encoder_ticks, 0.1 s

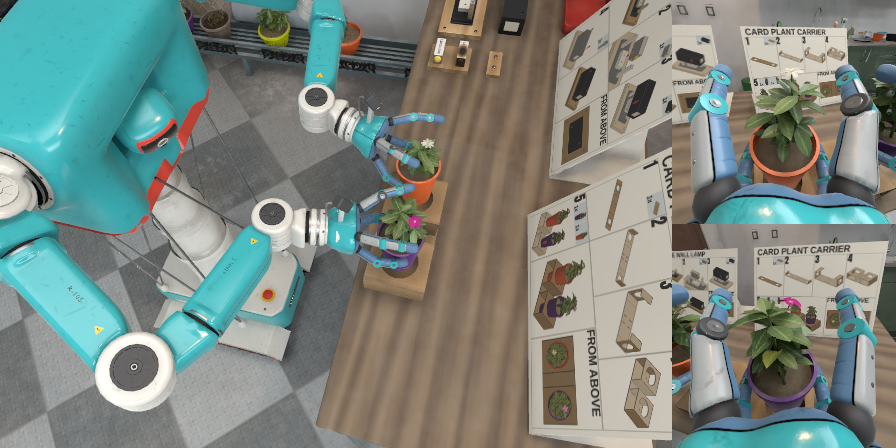R joints 66 45 -74 109 -12 -62 -129, 607 -106 187, 96 24 -14, 6 -68 -73, 115, tips 0 -73 123, 73 0 123, 0 55 125, -61 0 125. L joints 67 34 -74 103 -13 -66 -132, 608 42 190, 96 -25 -11, -9 -69 72, 116, tips 0 72 123, 73 0 123, 0 -57 125, -59 0 125. Torso joints 430. Base. Camera 647 -459 883, -19 43 -88, 96 26 -8
2795,2562,1202,3292,1916,1338,582,115,0,-73,123,73,0,123,0,55,125,-61,0,125,2814,2438,1209,3220,1898,1295,543,116,0,72,123,73,0,123,0,-57,125,-59,0,125,430,0,0,2048

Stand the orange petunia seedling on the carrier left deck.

2793,2561,1202,3290,1912,1338,583,100,0,-73,123,73,0,123,0,46,126,-52,0,126,2811,2439,1208,3219,1895,1297,545,101,0,73,122,73,0,123,0,-47,126,-48,0,126,431,0,0,2048
